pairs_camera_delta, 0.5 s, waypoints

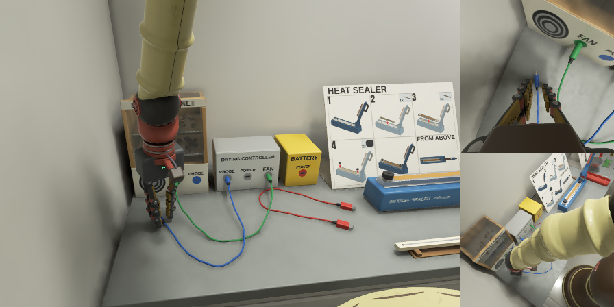R -160 141 693, -9 84 53, 80 -25 54, 22. Base. Camera 461, 0 -90 -44

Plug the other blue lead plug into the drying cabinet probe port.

position x=+0 y=+8 z=+3 | base forward=+0 left=+0 turn_left=+0.0
